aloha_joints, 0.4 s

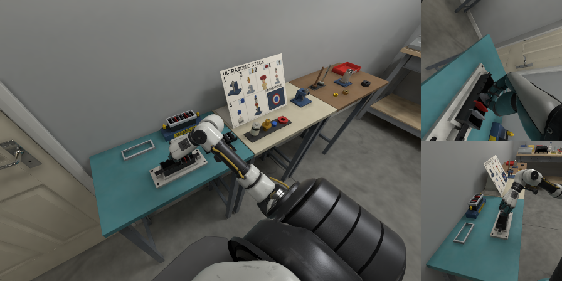R joints 7 28 116 57 -80 -72, 467 -250 81, 47 -7 -88, 15 99 1, 0, tips 15 40 124, 23 54 125, 6 53 124, -10 42 56, -22 42 51. Torso joints 430. Base. Head -41 47. Camera 52 -58 653, 51 -45 -73, -66 -75 0
[0.117, 0.493, 2.029, 0.999, -1.402, -1.262, 0.00, 0.015, 0.040, 0.124, 0.023, 0.054, 0.125, 0.006, 0.053, 0.124, -0.010, 0.042, 0.056, -0.022, 0.042, 0.051, 0.430, 0.000, 0.000, 0.000, -0.721, 0.818]

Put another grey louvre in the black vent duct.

[0.140, 0.514, 1.986, 1.088, -1.421, -1.371, 0.00, 0.017, 0.051, 0.120, 0.023, 0.048, 0.123, 0.006, 0.047, 0.121, -0.011, 0.043, 0.056, -0.022, 0.042, 0.051, 0.430, 0.000, 0.000, 0.000, -0.721, 0.818]
